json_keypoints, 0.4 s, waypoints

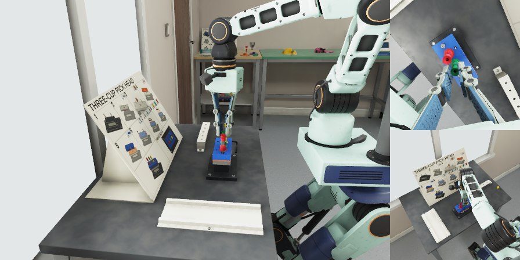R 378 109 983, -1 1 -100, 93 -36 -1, 14. Camera 389 923 1314, 9 -92 -38, -100 -8 -2
{"arm": {"points": [379.1, 107.7, 1103.2, 361.9, 115.0, 983.5, 394.0, 102.8, 983.0]}}

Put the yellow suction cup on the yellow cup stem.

{"arm": {"points": [379.3, 107.8, 1104.6, 357.3, 116.8, 984.9, 398.8, 101.0, 984.3]}}
